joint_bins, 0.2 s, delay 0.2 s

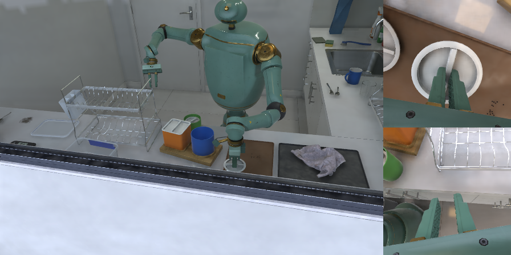R joints 50 91 -50 129 108 -59 7, 406 -312 215, 41 42 -81, 71 -70 0, 22. L joints 46 36 -22 75 91 -133 4, 529 393 79, 1 1 -100, -81 -59 -2, 7. Torso joints 377. Base. Camera 1330 998 994, -55 -60 -57, -70 71 -7

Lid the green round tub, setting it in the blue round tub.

128 129 128 128 128 128 128 50 126 147 110 167 155 128 184 0 128 128 128 128
